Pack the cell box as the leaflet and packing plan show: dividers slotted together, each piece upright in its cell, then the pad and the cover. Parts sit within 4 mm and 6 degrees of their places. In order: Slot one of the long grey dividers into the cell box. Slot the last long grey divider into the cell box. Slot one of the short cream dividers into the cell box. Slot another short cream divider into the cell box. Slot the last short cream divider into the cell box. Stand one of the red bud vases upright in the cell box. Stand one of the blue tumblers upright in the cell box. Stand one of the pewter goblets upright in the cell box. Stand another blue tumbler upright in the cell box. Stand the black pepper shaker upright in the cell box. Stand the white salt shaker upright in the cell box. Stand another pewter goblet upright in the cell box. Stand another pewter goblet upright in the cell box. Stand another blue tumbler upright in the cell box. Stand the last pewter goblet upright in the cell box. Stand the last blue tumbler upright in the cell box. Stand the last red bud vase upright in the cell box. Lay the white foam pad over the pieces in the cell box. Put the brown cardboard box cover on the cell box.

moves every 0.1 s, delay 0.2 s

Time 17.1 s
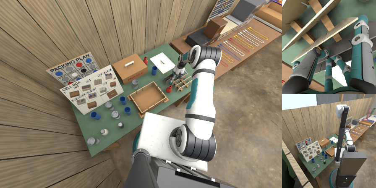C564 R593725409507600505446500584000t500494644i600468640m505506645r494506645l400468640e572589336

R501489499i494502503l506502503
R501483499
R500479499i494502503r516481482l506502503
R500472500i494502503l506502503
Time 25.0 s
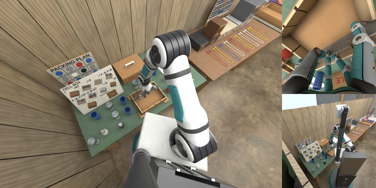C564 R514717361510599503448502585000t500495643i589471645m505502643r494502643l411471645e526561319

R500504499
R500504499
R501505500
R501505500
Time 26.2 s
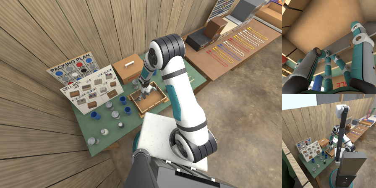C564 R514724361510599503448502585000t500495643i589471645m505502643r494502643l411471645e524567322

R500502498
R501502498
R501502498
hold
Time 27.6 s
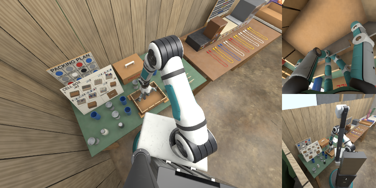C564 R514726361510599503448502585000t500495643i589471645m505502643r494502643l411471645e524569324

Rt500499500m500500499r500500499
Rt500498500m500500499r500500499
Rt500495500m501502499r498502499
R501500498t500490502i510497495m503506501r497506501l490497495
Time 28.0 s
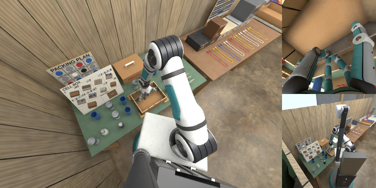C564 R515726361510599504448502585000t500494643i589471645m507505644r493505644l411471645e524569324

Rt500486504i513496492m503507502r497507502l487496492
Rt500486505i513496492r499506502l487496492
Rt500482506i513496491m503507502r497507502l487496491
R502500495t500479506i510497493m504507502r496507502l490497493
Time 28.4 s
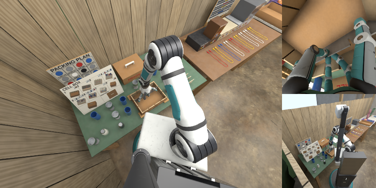C564 R514726361510599504448502585009t500489642i598468640m509510645r490510645l402468640e524569323

Rt500478506i508497493m504506501r496506501l492497493
Ri505498495m502504501l495498495
Rt500503500r499502500
Rt500509498i503499498l497499498
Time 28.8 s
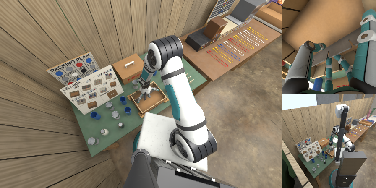C564 R515727360510599503448502585034t500469648i609465632m513517646r487517646l391465632e524569324

Rt500510498
hold
hold
hold
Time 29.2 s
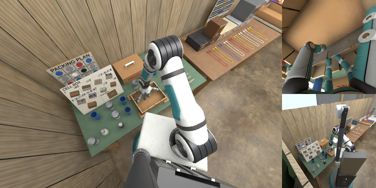C564 R515727360510599503448502585030t500476647i613463629m513518647r486518646l387463629e524569323

hold
R501492499
R501483500500500501500
R502474500500500502500
R504469501500499502500
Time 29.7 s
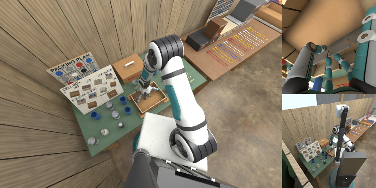C564 R515724360510599504448502585029t500477646i613463629m513518647r486518647l387463629e524568323

R513468508500499502500
R522471518500500502500t500501500m499498500r501499500
R531482525t500505500m498496500r503496500
R537493530499500501500t500502499m498498499r502498499
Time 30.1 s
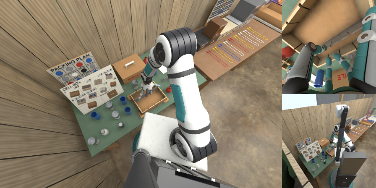C564 R518712363506600504447500585029t500477646i613463629m513518647r486518647l387463629e529559319

R539499529499500501500t500512494i498501502m493491494r507491495l502501502
R538499528500500501500t500502500i499500500m499499500r501499500l500499500
R538499528500500501500t500506498i499500501m496495498r504495498l501500501
R538499529t500511494i496501503m494491494r507491494l503501503
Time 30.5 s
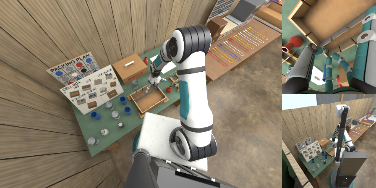C564 R533709375504600503447500585015t500485644i612464630m509512644r491513644l388464630e539559321

R539499530500500501500t500498501i501500499m501501501r499501501l500500499
R539499530t500493504m504505503r497505503
R538498529500500500500i503499497l497499497
R536498528500500500500m502504502
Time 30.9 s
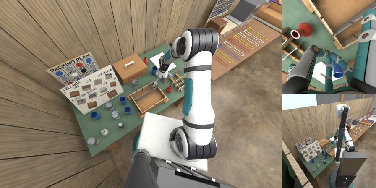C564 R550709389502600502447500585007t500489642i610464631m508509643r492509643l390464632e550563326

R536499528500500501500r499501501
R537499529500500501500
R539498530
R539499529500500500500
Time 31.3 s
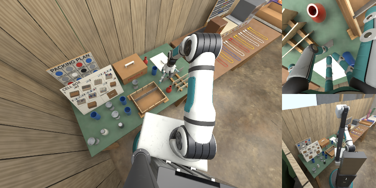C564 R565709401501600501447500585020t500482647i612464629m510514646r490515646l389464631e558570330

R535505525500500501500
R528513521
R517519513500500500500
R508521505
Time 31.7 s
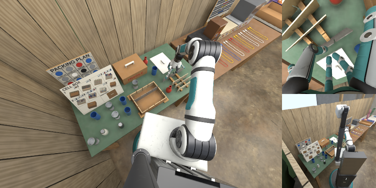C564 R580711413500600500447500585020t500482647i613464629m510514646r489515647l388464630e567581334

R503515500
R501508499
R501503499
hold
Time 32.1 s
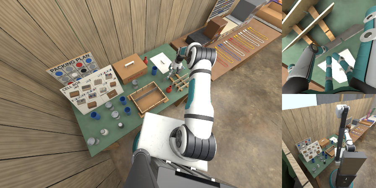C564 R584718416500600500447500585020t500482647i613464629m510514646r489515647l388464630e569591337

hold
hold
R500502498
R500506497t500501500m500499500r501499500l499500499
R501509497t500504498i499500501m499498499r502497498
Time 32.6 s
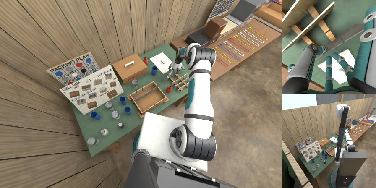C564 R584719416500600500447500585020t500482647i613464629m510514646r489515647l388464630e569592337

R501509497t500501500i501500500m500499500r501499500
R501508497t500502499i500500501m499499499r501498499
R500505498t500506497i496501503m496495497r504495497l500500499
R500502499t500500501i499500500m500500501r500500501l498499498
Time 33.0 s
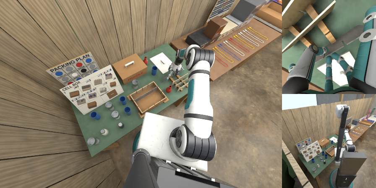C564 R584723415500600500447500585017t500484646i613463629m510513646r491513646l390464631e570594338

Rt500501500m499499500r501499500
Rt500505498i501500499m497496498r503496498l499500499
Rt500499501i505499496m500500501r500501501l497499497
Rt500500501i504499496m500500501r500499500
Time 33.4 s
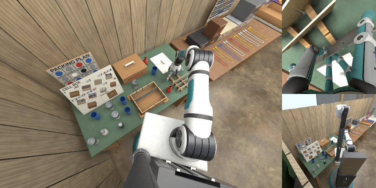C564 R584725415500600500447500585013t500486646i608465633m509512646r492511646l390464632e570596338

Rt500497502i505498495m501502502r499502502
Rt500502501m498498501r501498501
Rt500504501m497497501r502497501
Rm497496500r503496500
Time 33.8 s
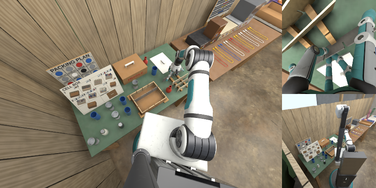C564 R584725415500600500447500585012t500486646i609465633m509511646r492511646l390464632e570596338

Rt500505500m496495500r504495500
Rt500506500m495494502r505494502
Rt500502499m495494501
Rt500509494i502499498m493492492r507492492l499500499
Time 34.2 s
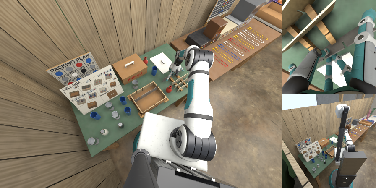C564 R584725415500600500447500585004t500491647i609464633m507508648r493508648l390464632e570596338

Rt500516488i499500500m489486484r511486484l502501502
Rt500522484i496501503m486484481r514484481l505502504
Rt500520486i495502504m487484484r513484484l506502505
Ri496502503m487482485r513482485l506502505
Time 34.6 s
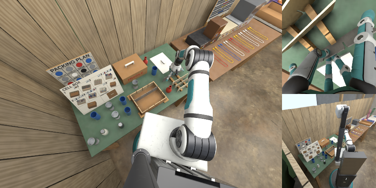C564 R584725415500600500447500585000t500493646i607465634m506507648r494507648l391465633e570596338

Rt500518488i498501501l506502505
hold
hold
R501494499
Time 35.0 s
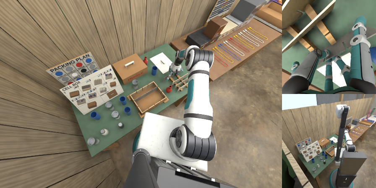C564 R584725415500600500447500585000t500495645i598468642m506508648r494508648l398467639e570596338

R501488499i503499498
R501481499
R501477499
R501471499
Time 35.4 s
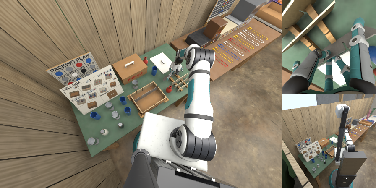C564 R584721415500600500447500585000t500495645i596469643m506508648r494508648l400468640e569594338

R500466498
R495464493
R487466485
R475477476
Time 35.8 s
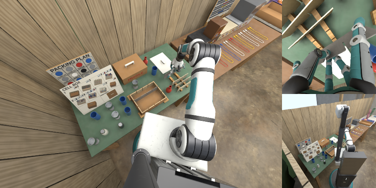C564 R583709415500600500447500585000t500495645i597469642m506508648r494508648l400468640e569585335

R465489469
R458497466
R457499465
R458499465
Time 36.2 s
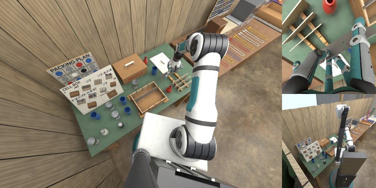C564 R569701403500600501447500585000t500495645i597469642m506508648r494508648l400468640e561568329

R460498465t500518487r513482486
R461497465
R461497464
R460498464
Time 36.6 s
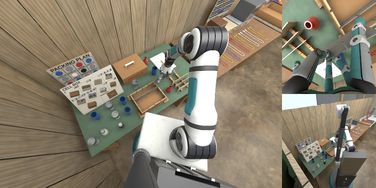C564 R553701390501600500447500585000t500495645i597469642m506508648r494508648l400468640e554561324

R460500463
R463501462500499500500
R468502461
R475501459
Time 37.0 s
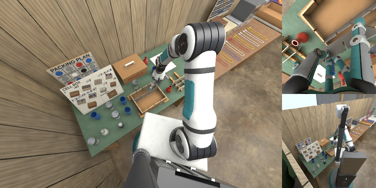C564 R536701375501600501447500585000t500495645i597468642m506508648r494508648l400468640e545554318

R481500457
R486500458
R489500461
R491502467
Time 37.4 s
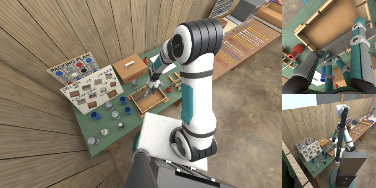C564 R525701358501600501446500584000t500495645i597468642m506508648r494508648l400468640e538549312

R493504474
R496509484
R499512492
R500510496t500519487m487482486r513483487
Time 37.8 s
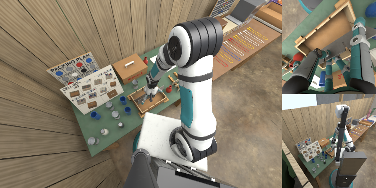C564 R521703345501600501446500584000t500495645i597468642m506508648r494508648l400468640e535546308

R501505498500500501500
R501502499
hold
hold
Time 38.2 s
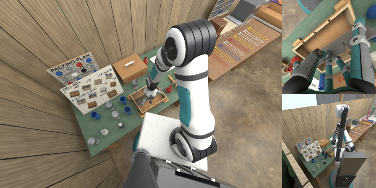C564 R521707344500600500446500584000t500496645i597468642m506508648r494508648l400468640e533549310

hold
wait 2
R500501499
R500503499500500499500
R499505500501500499500
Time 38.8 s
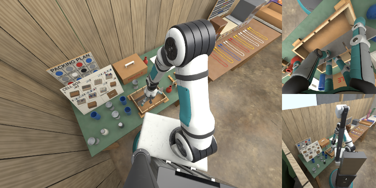C564 R521707344500600500446500584000t500496645i597468642m506508648r494508648l400468640e533549310

R499505501501500499500
R499504500
R500503500
R500502500501500500500
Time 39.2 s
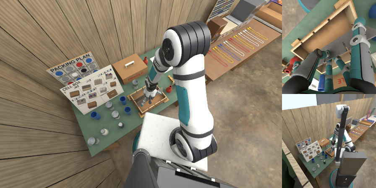C564 R520710345502600501446500584000t500496645i597468642m506508648r494508648l400468640e532551312

R499501500m486482485r514482486
R499501500
R500501500
R501502499
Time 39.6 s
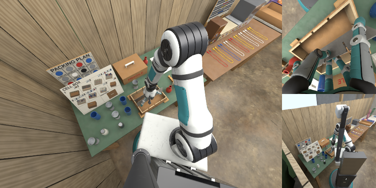C564 R520711345502600502446500584000t500496645i597468642m506508648r495508648l400468640e531552313

R501502498
R501501498
R501501499
R501502499
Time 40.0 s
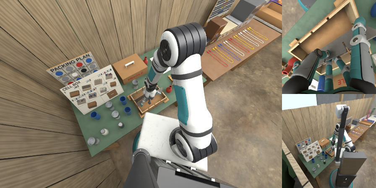C564 R520712345502600502446500584000t500496645i597468642m506508648r495508648l400468640e531553313

R501502499
R501501499
R501502499
R501499499
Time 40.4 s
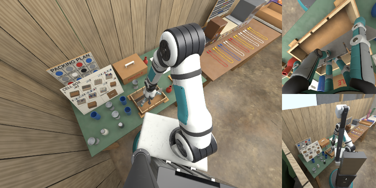C564 R520713345502600502446500584000t500496645i597468642m506508648r495508648l400468640e530553314

hold
hold
hold
hold
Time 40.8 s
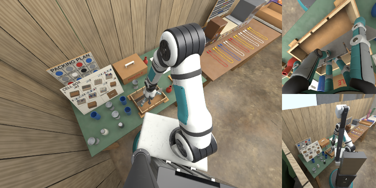C564 R520713345502600502446500584000t500496645i597468642m506508648r495508648l400468640e531553314

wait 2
R502499499
R502499500
R502499500
R502499499500500499500
R501500499
